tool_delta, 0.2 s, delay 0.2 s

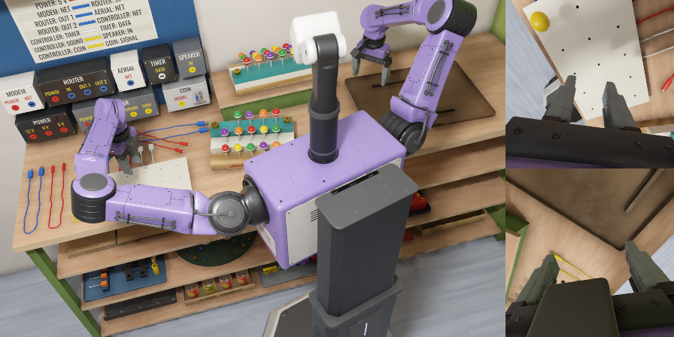R 298 988 1313, 0 100 0, 80 0 -60, 94. L -465 1017 1002, 1 100 1, 34 -1 94, 38. Base. Camera 1159, -7 73 68, 100 9 0

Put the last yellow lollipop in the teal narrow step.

R500500500500500500501 L559416526501500500500 B500500500
